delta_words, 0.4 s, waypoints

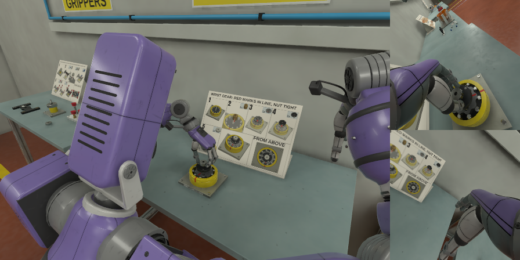R 343 292 460, 0 100 0, 59 0 81, 96, tips 15 -12 123, 21 106 124, 4 106 125, -13 107 122. L 22 509 699, -1 100 1, -87 -1 49, 28, tips 16 -25 124, 23 -68 125, 6 -67 125, -10 -43 56. Base. Camera 1463, -1 47 88, 100 2 0

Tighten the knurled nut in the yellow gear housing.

R down 1 tipaway 0t500500500 L right 1 up 1 near 1 ccw 48 close 1t500500500i500501500m500499500r500502505 B500500500
